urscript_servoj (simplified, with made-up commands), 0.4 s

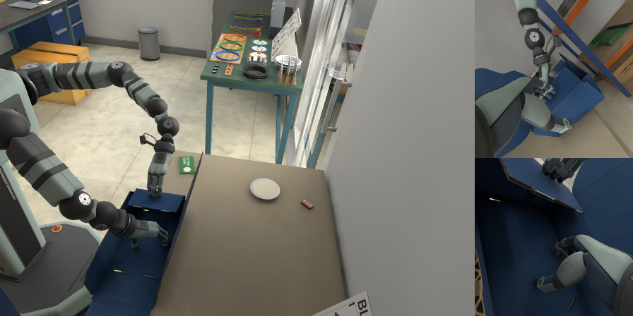R joints 117 -5 -17 76 -37 -5 -18, 629 -153 835, 1 1 -100, 82 58 1, 60, tips 13 3 104, 18 75 105, 3 76 105, -11 76 102. L joints 100 20 70 65 26 -39 -102, 593 -5 910, 4 -26 -97, -12 96 -26, 57, tips 12 -4 105, 18 -74 105, 3 -73 105, -11 -75 102. Torso joints 657. Base. Camera 928 -666 1628, -10 78 -62, 98 20 9
right: servoj([2.0495, -0.0908, -0.2922, 1.3260, -0.6429, -0.0819, -0.3116])
right: rq_move(64)
right: set_thumb([0.013, 0.003, 0.104])
right: set_index([0.018, 0.075, 0.105])
right: set_middle([0.003, 0.076, 0.105])
right: set_ring([-0.011, 0.076, 0.102])
left: servoj([1.7460, 0.3571, 1.2284, 1.1337, 0.4583, -0.6840, -1.7877])
left: rq_move(75)
left: set_thumb([0.012, -0.004, 0.105])
left: set_index([0.018, -0.074, 0.105])
left: set_middle([0.003, -0.073, 0.105])
left: set_ring([-0.011, -0.075, 0.102])
set_torso([0.657])
set_base([0.000, 0.000, 0.0000])

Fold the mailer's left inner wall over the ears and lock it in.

right: servoj([2.0335, -0.0881, -0.2905, 1.3147, -0.6407, -0.0925, -0.3085])
right: rq_move(57)
right: set_thumb([0.014, 0.002, 0.104])
right: set_middle([0.003, 0.078, 0.106])
left: servoj([1.7302, 0.3456, 1.2153, 1.1189, 0.4565, -0.6803, -1.7914])
left: rq_move(86)
left: set_index([0.018, -0.075, 0.105])
left: set_middle([0.004, -0.067, 0.106])
set_base([0.000, 0.000, 0.0002])
